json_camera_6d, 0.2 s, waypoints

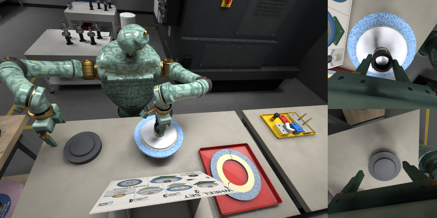R -453 99 626, -11 67 74, -16 -74 65, 110. L -20 82 694, -11 66 74, -30 -74 61, 58. Base. Camera 731, 10 -67 -74
{"right": {"position": [-0.453, 0.099, 0.626], "rotation": [-0.981, 0.048, -0.187, -0.160, -0.742, 0.651], "gripper": 0.110}, "left": {"position": [-0.020, 0.082, 0.694], "rotation": [-0.948, 0.152, -0.279, -0.297, -0.736, 0.608], "gripper": 0.058}, "base": [0.000, 0.000, 0.000]}

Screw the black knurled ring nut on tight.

{"right": {"position": [-0.453, 0.100, 0.626], "rotation": [-0.981, 0.048, -0.187, -0.160, -0.742, 0.651], "gripper": 0.110}, "left": {"position": [-0.019, 0.083, 0.692], "rotation": [-0.975, -0.219, 0.043, 0.192, -0.724, 0.663], "gripper": 0.048}, "base": [0.000, 0.000, 0.000]}
